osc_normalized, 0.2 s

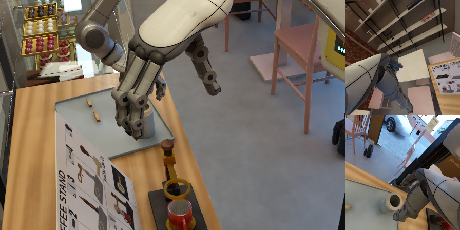R 382 -524 142, 0 0 -100, -86 50 0, 80, tips 11 3 134, 26 99 136, 7 99 136, -11 44 71. L 663 94 566, 0 0 -100, -100 0 0, 104, tips 9 10 133, 25 -112 135, 7 -113 135, -11 -113 131. Base. Camera 921 519 899, -42 -69 -58, -83 56 -7

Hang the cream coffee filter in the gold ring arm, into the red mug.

[0.005, -0.002, -0.094, 0.000, 0.000, 0.000, -0.54, 0.000, 0.000, 0.000, 0.000, 0.000, 0.000, 0.000, 0.000, 0.000, 0.000, 0.000, 0.000, 0.000, 0.000, 0.000, 0.000, 0.000, 0.000, -1.00, 0.000, 0.000, 0.000, 0.000, 0.000, 0.000, 0.000, 0.000, 0.000, 0.000, 0.000, 0.000, 0.000, 0.000, 0.000]
